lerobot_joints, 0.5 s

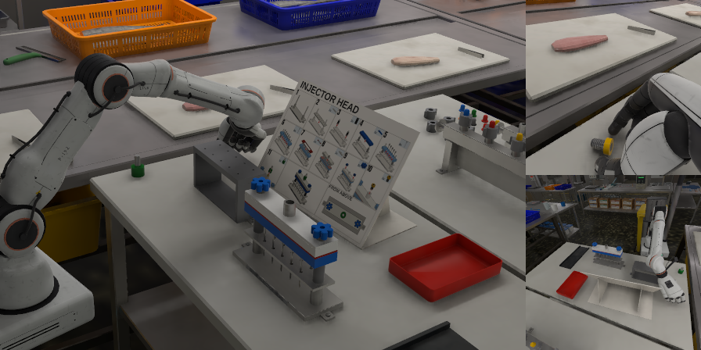R joints 5 36 80 37 58 -62, 756 128 872, -17 44 -88, 93 36 0, 21, tips 21 37 176, 22 96 178, 9 62 106, -14 57 93, -31 55 84. Torso joints 383. Base. Camera -518 -1332 1811, 62 63 -46, 72 -69 4
{"j1.pos": 4.7, "j2.pos": 35.5, "j3.pos": 80.5, "j4.pos": 36.5, "j5.pos": 58.1, "j6.pos": -62.1, "grip.pos": 15, "thumb_x.pos": 21.3, "thumb_y.pos": 36.9, "thumb_z.pos": 176.4, "index_x.pos": 21.8, "index_y.pos": 96.5, "index_z.pos": 178.1, "middle_x.pos": 8.8, "middle_y.pos": 61.7, "middle_z.pos": 105.9, "ring_x.pos": -14.3, "ring_y.pos": 57.1, "ring_z.pos": 93.5, "little_x.pos": -30.6, "little_y.pos": 55.5, "little_z.pos": 84.4, "t1.pos": 383.5, "forward.pos": 0.0, "left.pos": 0.0, "turn_left.pos": 0.0}

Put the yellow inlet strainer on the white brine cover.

{"j1.pos": 4.7, "j2.pos": 35.6, "j3.pos": 80.3, "j4.pos": 36.5, "j5.pos": 58.0, "j6.pos": -62.1, "grip.pos": 10, "thumb_x.pos": 21.3, "thumb_y.pos": 41.9, "thumb_z.pos": 176.3, "index_x.pos": 21.8, "index_y.pos": 91.5, "index_z.pos": 178.1, "middle_x.pos": 8.3, "middle_y.pos": 61.7, "middle_z.pos": 105.0, "ring_x.pos": -14.3, "ring_y.pos": 57.2, "ring_z.pos": 93.0, "little_x.pos": -30.4, "little_y.pos": 55.4, "little_z.pos": 84.4, "t1.pos": 383.5, "forward.pos": 0.0, "left.pos": 0.0, "turn_left.pos": 0.0}
